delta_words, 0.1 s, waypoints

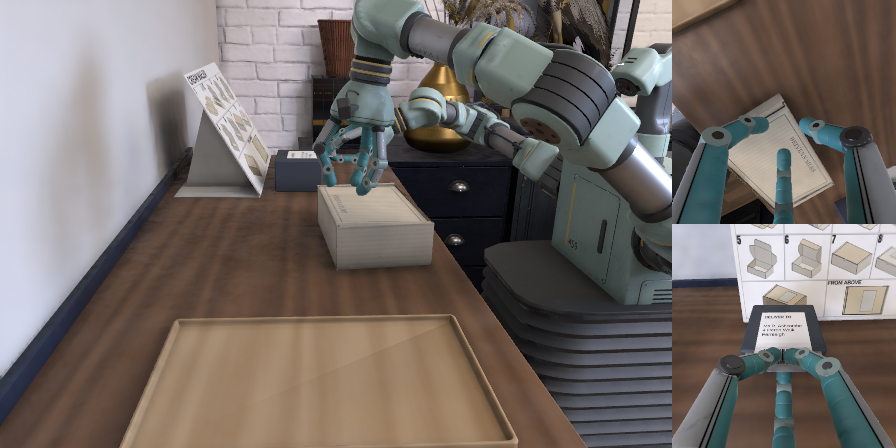R -6 284 1310, -90 43 -2, 20 45 87, 6, tips 0 -12 147, 8 4 147, -10 6 147. L 24 228 836, -16 99 -3, -97 -17 -15, 41, tips 0 29 147, 25 -14 147, -24 -14 147. Base. Camera 370, 0 34 94, 100 -1 0

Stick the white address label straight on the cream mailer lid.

R right 4 up 12 tipaway 0 close 6t500506500i496498499m505497499 L right 1 near 1 tipaway 0 open 1t500500500i500500500m499500500 B500500500
